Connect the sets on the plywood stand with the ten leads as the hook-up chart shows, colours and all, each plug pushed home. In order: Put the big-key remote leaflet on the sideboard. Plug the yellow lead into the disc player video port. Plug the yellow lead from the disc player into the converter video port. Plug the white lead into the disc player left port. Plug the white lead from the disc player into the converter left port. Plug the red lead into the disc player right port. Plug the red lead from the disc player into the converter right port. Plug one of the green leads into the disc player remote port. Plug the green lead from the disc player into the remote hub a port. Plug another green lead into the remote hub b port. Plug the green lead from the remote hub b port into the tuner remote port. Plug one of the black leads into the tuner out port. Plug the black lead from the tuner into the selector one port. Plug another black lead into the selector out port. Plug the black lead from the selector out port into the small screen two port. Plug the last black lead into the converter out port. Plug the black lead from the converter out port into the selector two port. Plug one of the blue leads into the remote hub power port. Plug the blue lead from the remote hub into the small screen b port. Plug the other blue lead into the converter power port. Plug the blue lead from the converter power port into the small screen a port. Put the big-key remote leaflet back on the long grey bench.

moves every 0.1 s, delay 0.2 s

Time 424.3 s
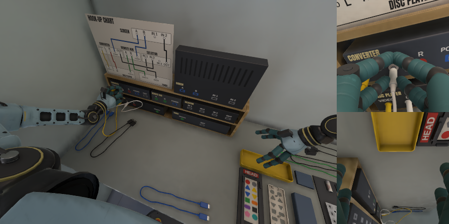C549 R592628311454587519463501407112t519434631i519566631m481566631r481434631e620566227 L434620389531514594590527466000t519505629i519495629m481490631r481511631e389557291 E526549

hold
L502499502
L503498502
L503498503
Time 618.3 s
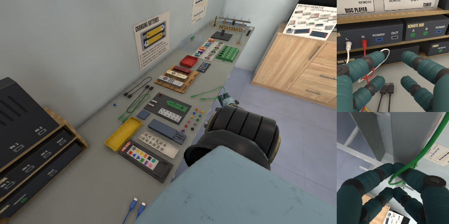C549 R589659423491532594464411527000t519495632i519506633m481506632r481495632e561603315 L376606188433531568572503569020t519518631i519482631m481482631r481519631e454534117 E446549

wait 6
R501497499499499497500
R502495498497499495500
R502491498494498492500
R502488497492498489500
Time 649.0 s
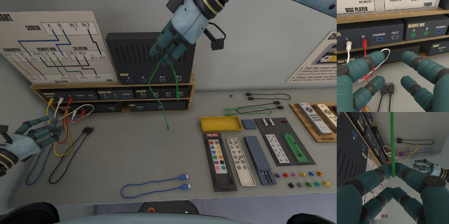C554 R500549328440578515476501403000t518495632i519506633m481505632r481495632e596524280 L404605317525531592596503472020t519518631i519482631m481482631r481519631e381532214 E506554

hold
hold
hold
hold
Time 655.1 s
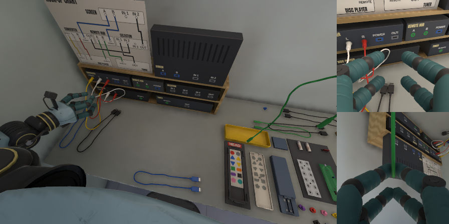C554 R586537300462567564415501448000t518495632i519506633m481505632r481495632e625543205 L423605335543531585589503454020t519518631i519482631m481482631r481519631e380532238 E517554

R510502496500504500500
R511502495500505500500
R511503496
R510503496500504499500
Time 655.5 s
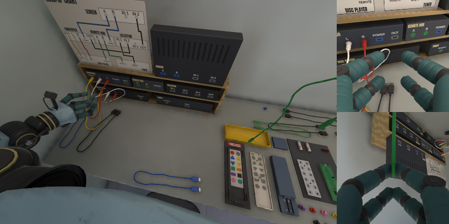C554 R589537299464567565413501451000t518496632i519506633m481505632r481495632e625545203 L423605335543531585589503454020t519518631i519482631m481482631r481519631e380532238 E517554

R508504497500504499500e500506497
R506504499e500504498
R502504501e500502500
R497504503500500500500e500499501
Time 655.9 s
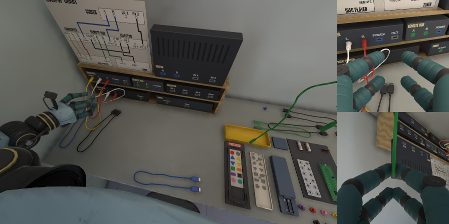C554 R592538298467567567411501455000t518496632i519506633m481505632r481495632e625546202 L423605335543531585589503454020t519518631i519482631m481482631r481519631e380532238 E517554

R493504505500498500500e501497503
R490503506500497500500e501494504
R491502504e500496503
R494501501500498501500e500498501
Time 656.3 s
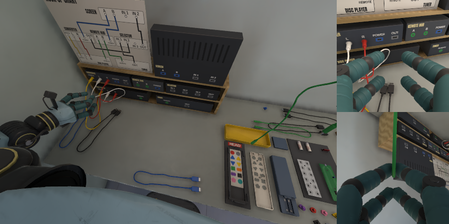C554 R592539299468567567411501455000t518496632i519506633m481505632r481495632e625546203 L423604335543531585589503454020t519518631i519482631m481482631r481519631e380532238 E517554

R495500501e500497502
R494500502500498500500e500496503
R489500505500497500500e500492505
R480499509500494500500e506542556 Le500500501
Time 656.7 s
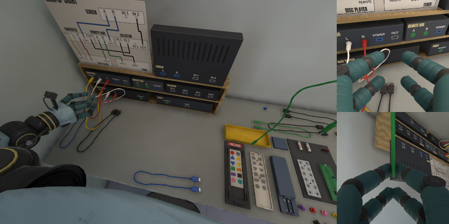C554 R589540301465567566412501453000t518496632i519506633m481505632r481495632e625545203 L423605335543531585589503454020t519518631i519482631m481482631r481519631e380532238 E517554

R471496512500492500500e501490519
R466495513500491500500e501484518
R465493512501491501500e498476513
R471493508501493500500
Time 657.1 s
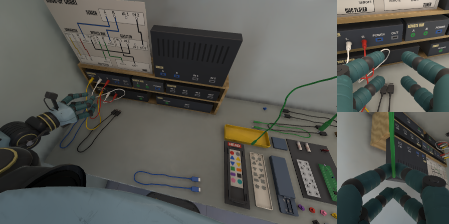C554 R585541303463568564414501449000t518496632i519506633m481505632r481495632e626543206 L423605335543531585589503454020t519518631i519482631m481482631r481519631e380532239 E517554

R478493505501495500500
R484495503500497500500
R488496502500497500500
hold
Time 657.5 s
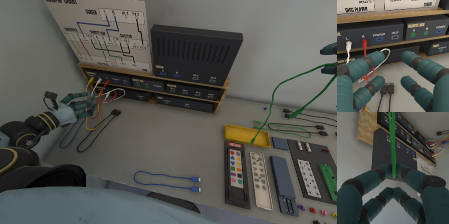C554 R574538306458567560419501442000t518496632i519506633m481505632r481495632e625536210 L423605334543531585589503454020t519518631i519482631m481482631r481519631e380532238 E517554

hold
hold
hold
hold
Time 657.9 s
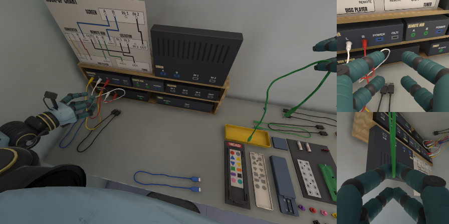C554 R571537307456568559420501440000t518496632i519506633m481505632r481495632e625533212 L423605334543531585589503454020t519518631i519482631m481482631r481519631e380532238 E517554

hold
hold
hold
hold
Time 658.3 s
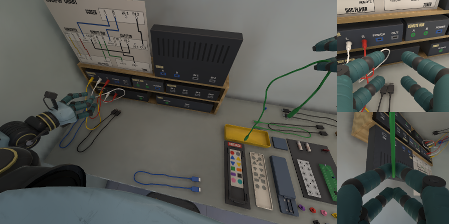C554 R571537307456568559420501440000t518496632i519506633m481505632r481495632e625533212 L423605335543531585589503454020t519518631i519482631m481482631r481519631e380532238 E517554

hold
hold
hold
hold
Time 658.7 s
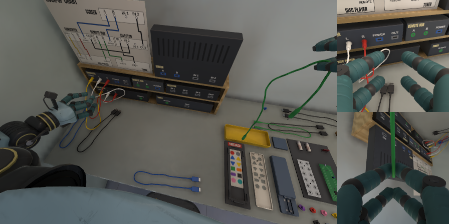C554 R571537307456568559420501440000t518496632i519506633m481505632r481495632e625533212 L423605334543531585589503454020t519518631i519482631m481482631r481519631e380532238 E517554

hold
hold
hold
hold
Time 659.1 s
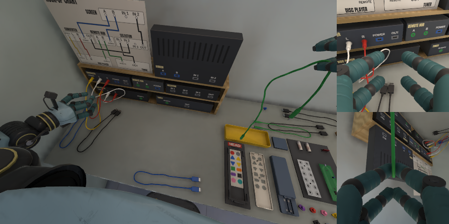C554 R571537307456567559420501440000t518496632i519506633m481505632r481495632e625533212 L423605335543531585589503454020t519518631i519482631m481482631r481519631e380532238 E517554

hold
hold
hold
hold
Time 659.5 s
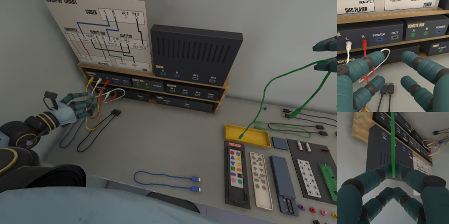C554 R571537307456567559420501440000t518496632i519506633m481505632r481495632e625533212 L423605335543531585589503454020t519518631i519482631m481482631r481519631e380532238 E517554

hold
hold
hold
hold
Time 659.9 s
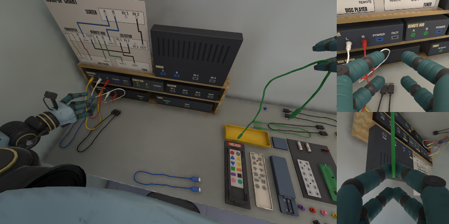C554 R571537307456567559420501440000t518496632i519506633m481505632r481495632e625533212 L423605335543531585589503454020t519518631i519482631m481482631r481519631e380532238 E517554

hold
hold
hold
hold
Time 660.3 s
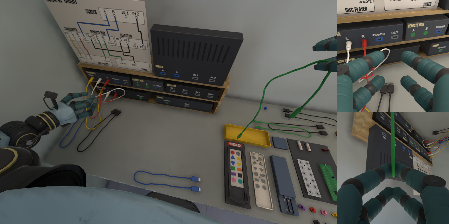C554 R571537307456568559420501440000t518496632i519506633m481505632r481495632e625533212 L423605335543531585589503454020t519518631i519482631m481482631r481519631e380532238 E517554

hold
hold
hold
hold
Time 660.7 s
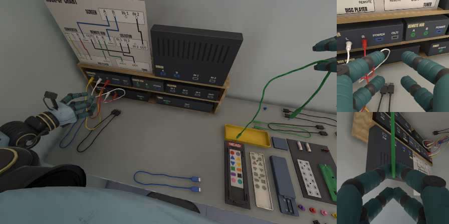C554 R571537307456567559420501440000t518496632i519506633m481505632r481495632e625533212 L423605335543531585589503454020t519518631i519482631m481482631r481519631e380532238 E517554

R505499495501500501500
R511500491502500502500
R519500487503500503500
R526501483504500503500
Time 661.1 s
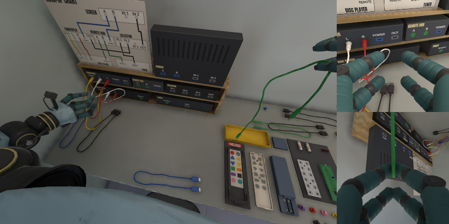C554 R572537306456567559420501440000t518496632i519506633m481505632r481495632e625534211 L423605334543531585589503454020t519518631i519482631m481482631r481519631e380532238 E517554

R530503480504500503500
R532503478505501504500
R533503478505501504500
R533503478505500504500
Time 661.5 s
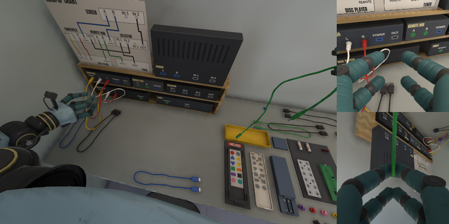C554 R580538301453563562420501440000t518496632i519506633m481505632r481495632e625544204 L423605335543531585589503454020t519518631i519482631m481482631r481519631e380532238 E517554

R532503479505500503500
R531502480504500503500
R527502483504500503500
R521502487
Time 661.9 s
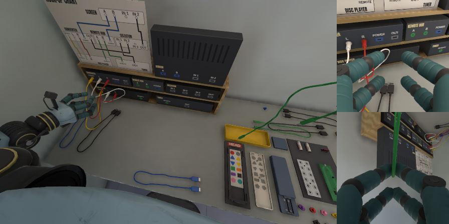C554 R589538296451557566420500440000t518496632i519506633m481505632r481495632e624552200 L423605335543531585589503454020t519518631i519482631m481482631r481519631e380532238 E517554

R513501492
hold
R502500498500500500500
hold
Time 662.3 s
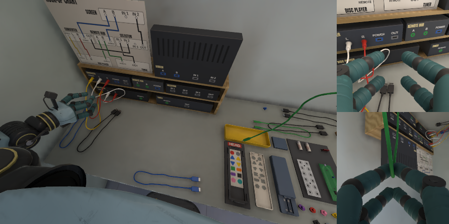C554 R597539291450553568420500440000t518496632i519506633m481505632r481495632e623558197 L423605335543531585589503454020t519518631i519482631m481482631r481519631e380532238 E517554

hold
hold
hold
hold
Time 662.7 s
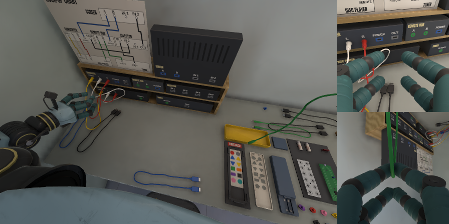C554 R597539291450553568420500440000t518496632i519506633m481505632r481495632e623558197 L423605335543531585589503454020t519518631i519482631m481482631r481519631e380532238 E517554

Re501505504
Re501511509
R500499499e501515513
Re501518517
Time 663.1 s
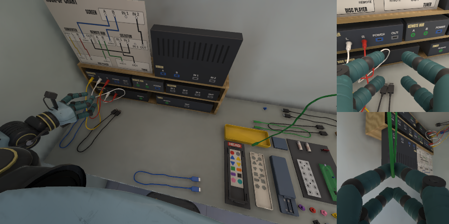C554 R597539291450554568420500440000t518496632i519506633m481505632r481495632e623559198 L423604335543531585589503454020t519518631i519482631m481482631r481519631e380532238 E517554

Re501520521
Re501523525
Re500525530
Re498527536
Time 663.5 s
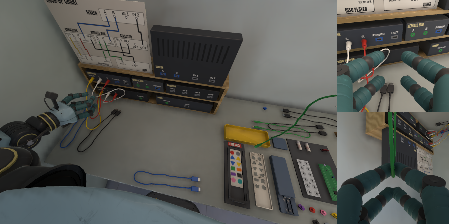C554 R598540291450553568420500440000t518496632i519506633m481505632r481495632e623565202 L423605335543531585589503454020t519518631i519482631m481482631r481519631e380533239 E517554

Re495529543
Re491529550
Re488527556
Re483524560
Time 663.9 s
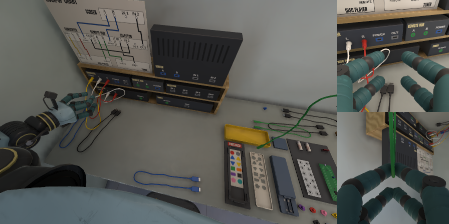C554 R598539291450553568420500441000t518496632i519506633m481505632r481495632e623572212 L423605335543531585589503454020t519518631i519482631m481482631r481519631e380532238 E517554

Re481519560
hold
R499500500500500500500e491505525
R499500499e496502511
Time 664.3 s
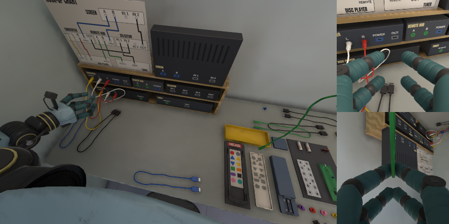C554 R598539291450553568420500440000t518496632i519506633m481505632r481495632e618581230 L423605334543531585589503454020t519518631i519482631m481482631r481519631e380532238 E517554

hold
hold
hold
hold
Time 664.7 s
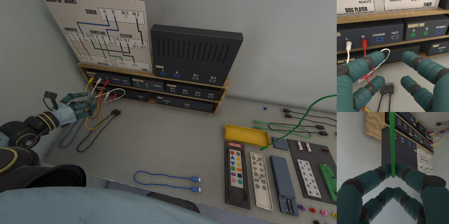C554 R597539291450553568420500440000t518496632i519506633m481505632r481495632e616582237 L423605334543531585589503454020t519518631i519482631m481482631r481519631e380532238 E517554

hold
hold
hold
hold
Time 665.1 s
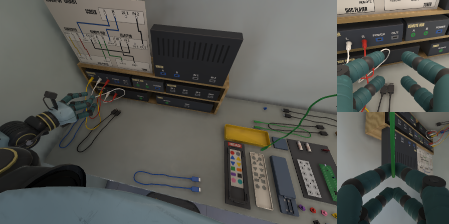C554 R597539291450553568420500440000t518496632i519506633m481505632r481495632e616582237 L423605334543531585589503454020t519518631i519482631m481482631r481519631e380532238 E517554

hold
hold
hold
hold
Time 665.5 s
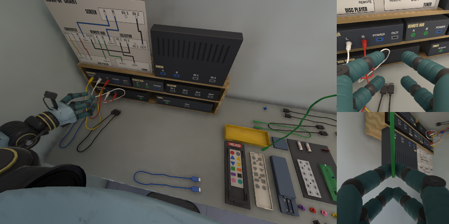C554 R597539291450553568420500440000t518496632i519506633m481505632r481495632e616582237 L423605334543531585589503454020t519518631i519482631m481482631r481519631e380532238 E517554

hold
hold
hold
R495500502500499500500e502499495
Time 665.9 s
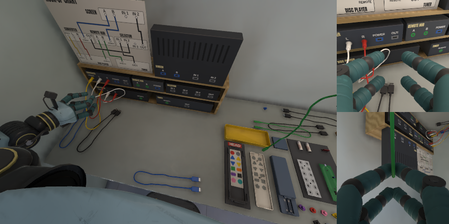C554 R597539291450553568420500440000t518496632i519506633m481505632r481495632e616582237 L423605334543531585589503454020t519518631i519482631m481482631r481519631e380532238 E517554

R489501506500497499500e505497489
R480503512500495499500e508494484
R473504516499494499500e510490481
R469504518499493499500e511486480
R466504519499493499500e511483482
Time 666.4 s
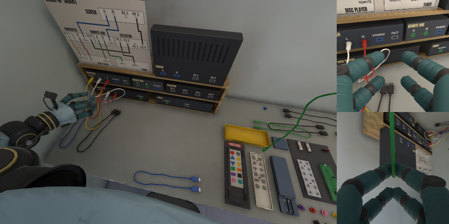C554 R593539294448554566422501438000t518496632i519506633m481505632r481495632e618580233 L423605335543531585589503454020t519518631i519482631m481482631r481519631e380532238 E517554

R465504519500492500500e508485493
R465505519500492500500
R466505519500492500500
R466505519500493499500
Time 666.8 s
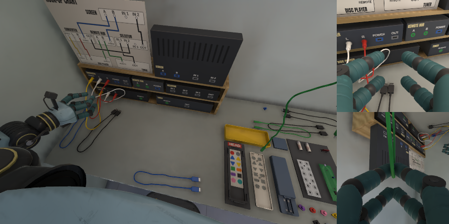C554 R584541299444556562426501433000t518496632i519506633m481505632r481495632e621576229 L423605335543531585589503454020t519518631i519482631m481482631r481519631e380532238 E517554

R465504519500493499500
R464502519499492499500
R464501518499492499500
R464501517499492499500
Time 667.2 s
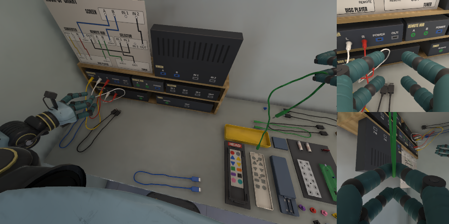C554 R573543305440557556432501427000t518496632i519506633m481505632r481495632e620574234 L423604334543531585589503454020t519518631i519482631m481482631r481519631e380532238 E517554

R463501516500493499500
R463501516500493499500
R462501516500493499500
R461502516500492498500
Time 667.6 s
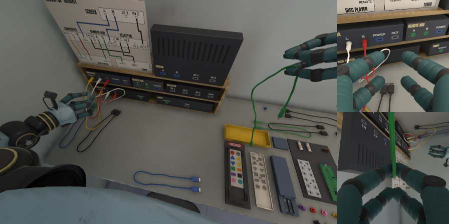C554 R562544311436559550439501421000t518496632i519506633m481505632r481495632e617572244 L423605334543531585589503454020t519518631i519482631m481482631r481519631e380532238 E517554

R461502516499492498500
R462502516499492498500
R463502516499493499500
R464504515500493499500
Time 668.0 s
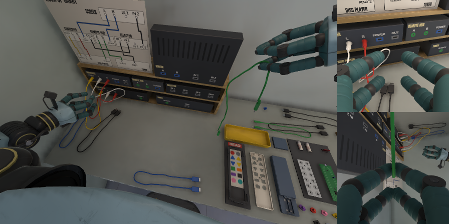C554 R548545317433561543447501415000t518496632i519506633m481505632r481495632e611570256 L423605334543531585589503454020t519518631i519482631m481482631r481519631e380532238 E517554

R464506515500493499500
R466507514500494498500
R475505509
R486503504500498499500
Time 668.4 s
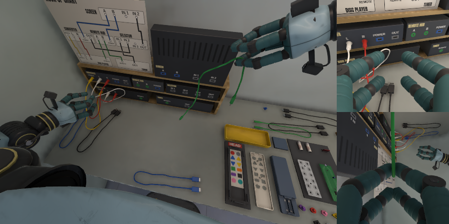C554 R538546321431562537453501412000t518496632i519506633m481505632r481495632e606569262 L423605334543531585589503454020t519518631i519482631m481482631r481519631e380532238 E517554

hold
R499500499
hold
hold
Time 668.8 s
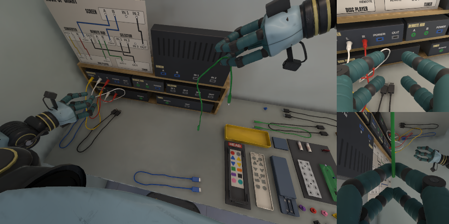C554 R532547324431563535456501410000t518496632i519506633m481505632r481495632e603569266 L423605334543531585589503454020t519518631i519482631m481482631r481519631e380532237 E517554

hold
R489502503500498499500
R478506507500496499500
R469509511500494498500
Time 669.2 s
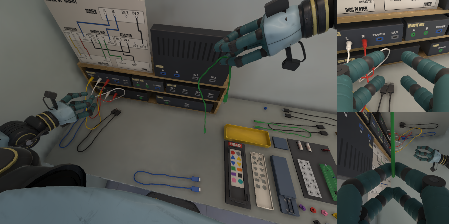C554 R531547324431563535456501410000t518496632i519506633m481505632r481495632e603569266 L423605334543531585589503454020t519518631i519482631m481482631r481519631e380532238 E517554

R465512513499494498500
R464514513499494498500
R463516511499494498500
R465516510500494498500
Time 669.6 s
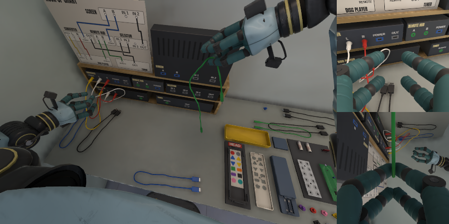C554 R523550327430565530461501408000t518496632i519506633m481505632r481495632e597568271 L423605334543531585589503454020t519518631i519482631m481482631r481519631e380532238 E517554

R467515510500494498500
R469515507500495498500
R470517504500496497500
R469520498500496497500
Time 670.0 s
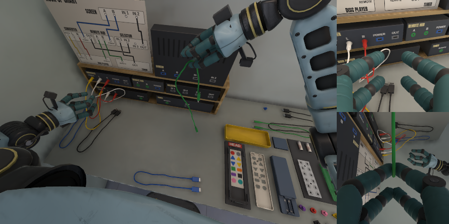C554 R510556331430567524469501405000t518496632i519506633m481505632r481495632e588568276 L423605334543531585589503454020t519518631i519482631m481482631r481519631e380532237 E517554

R468522493500496498500
R468524490500496498500
R468525489500496498500
R468524489500496498500
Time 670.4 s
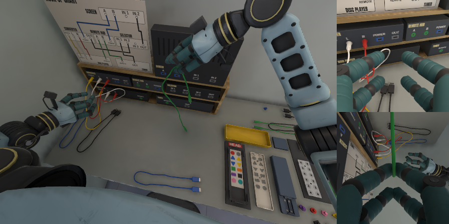C555 R500563331431569520473501404000t518496632i519506633m481505632r481495632e583569278 L423605334543531585589503454020t519518631i519482631m481482631r481519631e381532237 E517554

R468525490499496498500
R469525491499496498500
R470525493500497498500
R470525492500497498500
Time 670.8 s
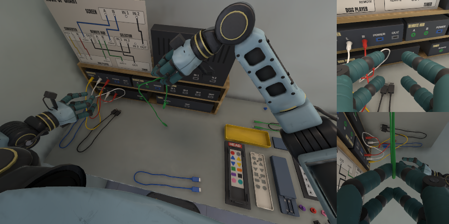C554 R491570328431571517477501403000t518496632i519506633m481505632r481495632e579572279 L423605334543531585589503454020t519518631i519482631m481482631r481519631e381532237 E517554

R470527492500497498500
R470527492500497498500
R471527492500497498500
R472527493500497499500
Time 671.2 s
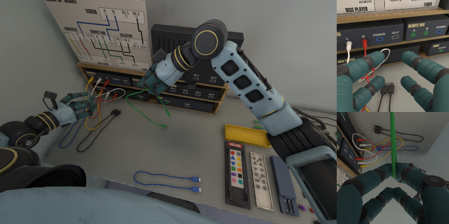C554 R481578326433573514481501402000t518496632i519506633m481505632r481495632e573574280 L423605334543531585589503454020t519518631i519482631m481482631r481519631e381532237 E517554

R473526493500497499500
R478523494500498499500
R484519495500498499500
R491512497
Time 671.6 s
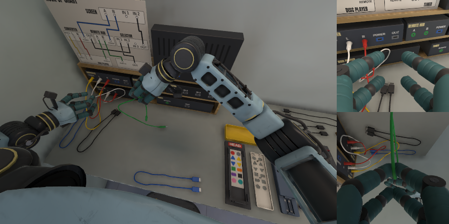C554 R471588324434574511485501401000t518496632i519506633m481505632r481495632e566577280 L423605334543531585589503454020t519518631i519482631m481482631r481519631e381532237 E517554

hold
hold
hold
R500499498
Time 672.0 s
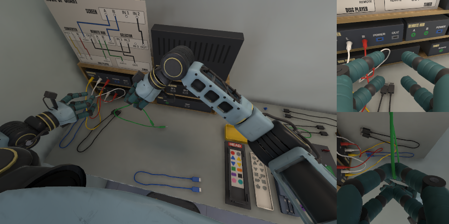C554 R468592323434574510486501401000t518496632i519506633m481505632r481495632e564578280 L423605334543531585589503454020t519518631i519482631m481482631r481519631e381532237 E517554

hold
hold
hold
hold
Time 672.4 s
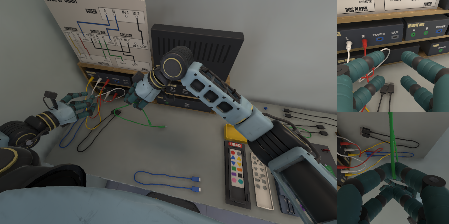C554 R467593323434574510486501401000t518496632i519506633m481505632r481495632e564578280 L423605334543531585589503454020t519518631i519482631m481482631r481519631e381532237 E517554

hold
hold
hold
hold
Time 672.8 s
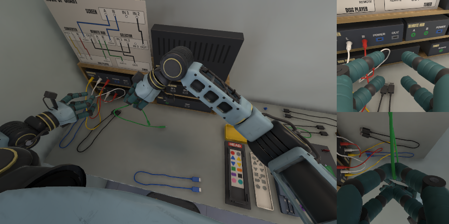C554 R467593323434574510486501401000t518496632i519506633m481505632r481495632e564578280 L423605334543531585589503454020t519518631i519482631m481482631r481519631e381532237 E517554

hold
hold
hold
R504503495
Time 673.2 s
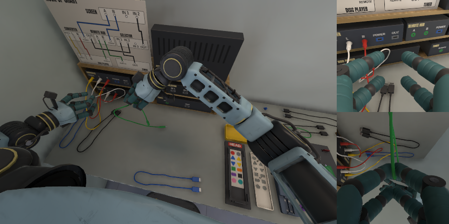C554 R467593323434574510486501401000t518496632i519506633m481505632r481495632e564578280 L423605334543531585589503454020t519518631i519482631m481482631r481519631e381532237 E517554

R506508491500499499500
R509514486500498499500
R511519483500497498500
R510523482500496498500
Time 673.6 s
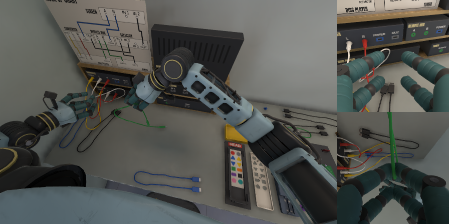C555 R468594322434575510487501401000t518496632i519506633m481505632r481495632e566580279 L423605334543531585589503454020t519518631i519482631m481482631r481519631e381532237 E517554

R508525482500496498500
R505525483500495498500
R504526483500496498500
R502527485500496499500
